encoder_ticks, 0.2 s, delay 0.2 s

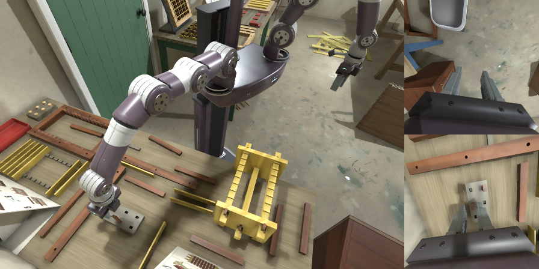R joints 79 85 -15 62 -13 44 -98, 133 -745 116, -14 -10 -99, -47 88 -3, 26. L joints 27 16 17 122 0 25 -28, 332 328 274, 0 0 -100, 0 100 0, 44. Torso joints 839. Base. Camera 549 -688 845, -50 43 -75, 64 77 2
2948,3020,1880,2753,1901,2546,937,26,2360,2234,2239,3436,2052,2331,1730,44,839,0,0,2048

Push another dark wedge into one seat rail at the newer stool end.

2950,3069,1879,2685,1923,2575,922,26,2359,2224,2234,3437,2052,2345,1730,44,833,0,0,2048
